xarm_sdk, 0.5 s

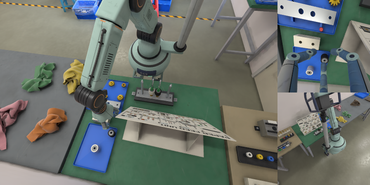R 465 -130 854, -1 1 -100, 34 94 1, 44, tips 0 -30 147, 26 15 147, -26 15 146. Base. Camera 626 71 1484, -47 -11 -88, -18 98 -3
arm.set_servo_cartesian([464.9, -130.2, 854.2, 179.5, -0.7, 160.3])
arm.set_gripper_position(265)
arm.move_thumb(0.0, -30.4, 146.7)
arm.move_index(26.1, 14.9, 146.8)
arm.move_middle(-26.0, 14.8, 146.4)
base.move(0.0, 0.0, 0.0)

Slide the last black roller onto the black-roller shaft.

arm.set_servo_cartesian([522.9, -115.1, 823.8, 179.8, -0.3, 161.6])
arm.move_thumb(0.0, -30.5, 146.7)
arm.move_index(26.3, 14.8, 146.8)
arm.move_middle(-26.2, 14.8, 146.4)
base.move(0.1, -0.1, 0.0)
